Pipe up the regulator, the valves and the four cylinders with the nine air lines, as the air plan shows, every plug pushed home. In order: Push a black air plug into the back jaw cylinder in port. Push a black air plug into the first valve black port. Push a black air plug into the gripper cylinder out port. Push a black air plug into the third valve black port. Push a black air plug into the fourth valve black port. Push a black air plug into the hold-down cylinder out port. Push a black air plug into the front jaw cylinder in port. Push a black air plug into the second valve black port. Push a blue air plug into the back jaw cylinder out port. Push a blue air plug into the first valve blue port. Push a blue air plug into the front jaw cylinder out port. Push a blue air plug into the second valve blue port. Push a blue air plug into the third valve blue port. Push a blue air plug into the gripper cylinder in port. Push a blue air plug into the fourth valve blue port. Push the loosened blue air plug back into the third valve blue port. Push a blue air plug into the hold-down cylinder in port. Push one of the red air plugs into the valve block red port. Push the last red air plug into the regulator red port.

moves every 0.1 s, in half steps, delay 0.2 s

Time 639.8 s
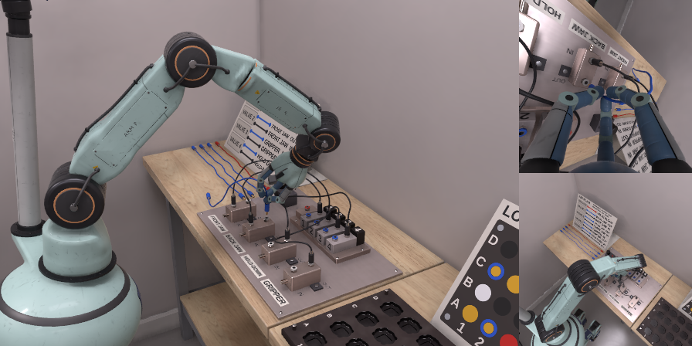C526 R502655544448581529474453584004t500489647i508505647m491506647e462558513

R498504502492508497500
R498504500491508495500
R496502500493506495500
R498502502494506497500
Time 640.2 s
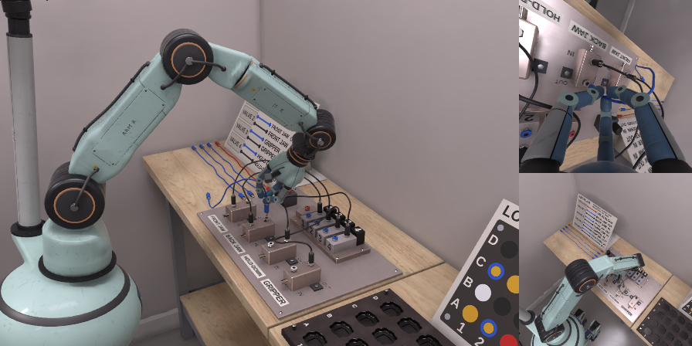C526 R502656544452583527477458588004t500489647i508505647m491506647e460556513

R500504502496504498500
hold
R500500500
hold
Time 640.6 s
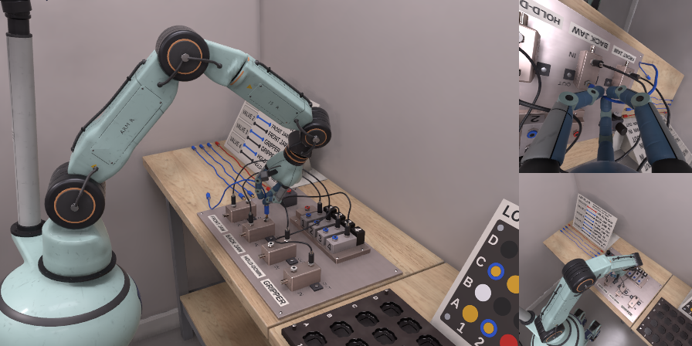C526 R502657544455585526479462590004t500489647i508505647m491506647e459555514

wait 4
R498500500
R498500502
R498502502
R500504500
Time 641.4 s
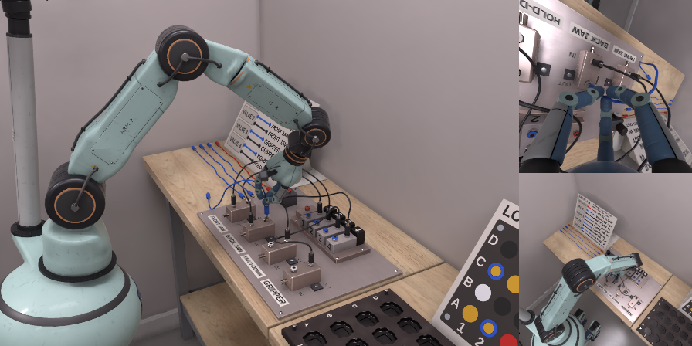C526 R501657544455585526479462590004t500489647i508505647m491506647e459555514

hold
R502504500
R500504500
R500504500
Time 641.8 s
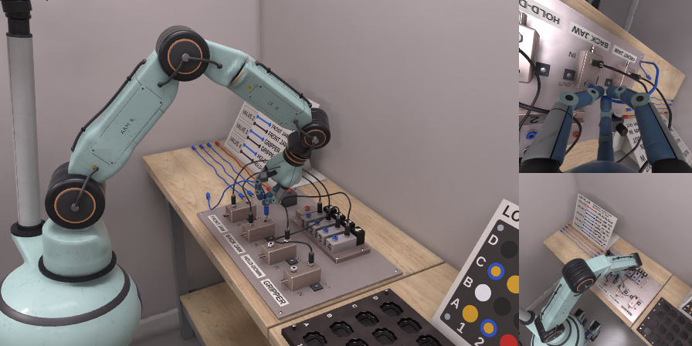C526 R502658544455585526479462590004t500489647i508505647m492506647e459555514

R500504500
R500506502
hold
R500502500
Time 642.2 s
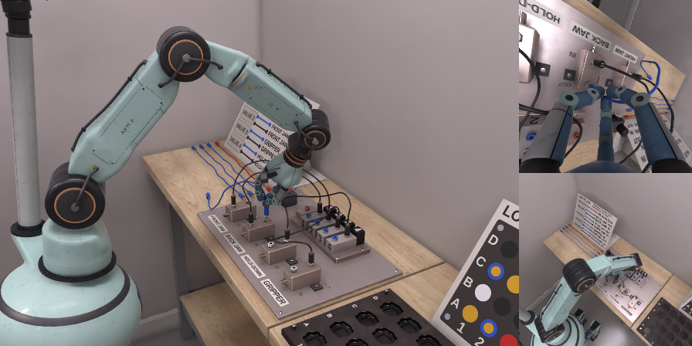C526 R502658545455585526479462590004t500490647i508505647m492506647e460556514

hold
hold
hold
hold
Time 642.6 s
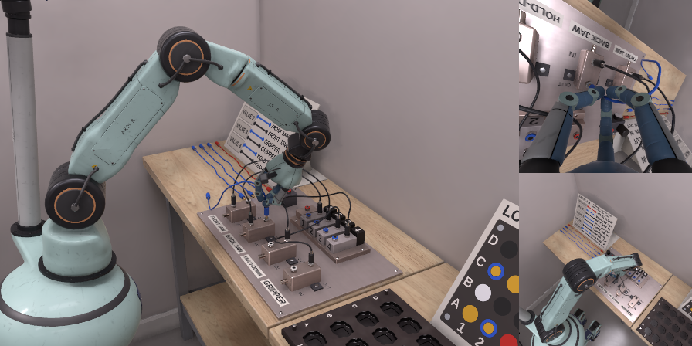C526 R502659545455585526479462590004t500490646i508505647m492506647e460556514

hold
R500504500
hold
R500506500
R500506500
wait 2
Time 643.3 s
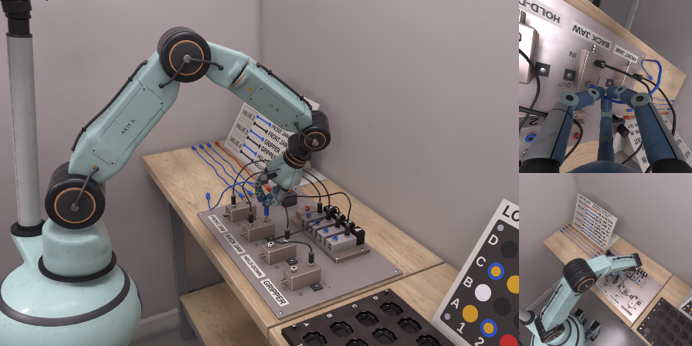C526 R501659544455585526479462590003t500491646i508505647m492507647e460556514

hold
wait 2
R500502500498502498500
R500502500495506494500
R500502500493506493500
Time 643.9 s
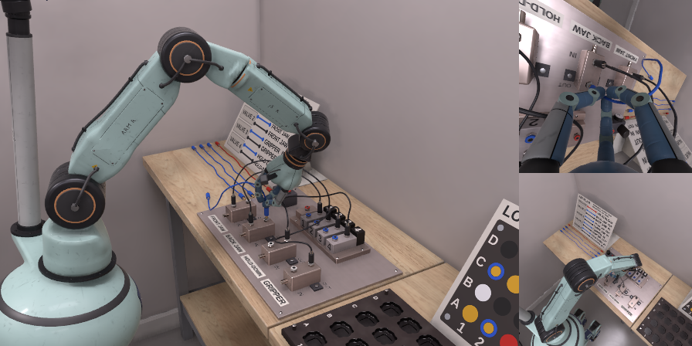C526 R502659544455586526480462590003t500491646i508505647m492507647e460556514

R498502500493506491500
R500502500491508491500
R500500500491508489500
R498500500491508489500
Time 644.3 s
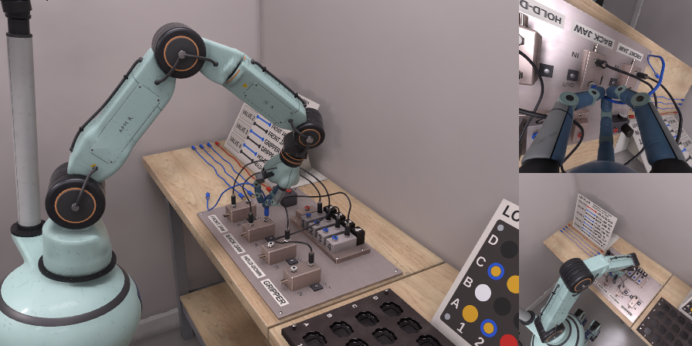C526 R502660544463590523483469594003t500491646i508505647m492507647e456553514

R498500500491510489500
R500500500491510489500
R502500500488510487500
R500502500488510487500
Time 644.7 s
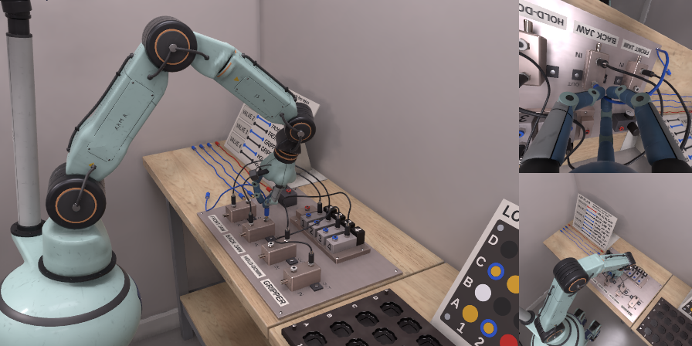C526 R502659544471594519486476596003t500491646i508505647m492507647e452550514

R500500500488510485500
R500500500488510487500
R500500500488510487500
R498500500488510487500
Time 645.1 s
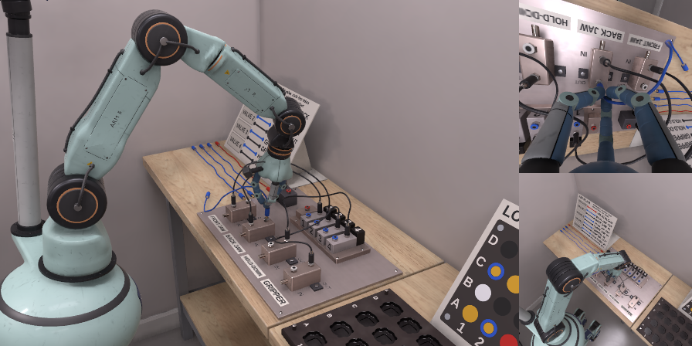C526 R502660544483598512493486599004t500491646i508505647m491506647e447547515

R498500502490510487500
R498500502491510489500
R498500500491508489500
R498500500491508491500
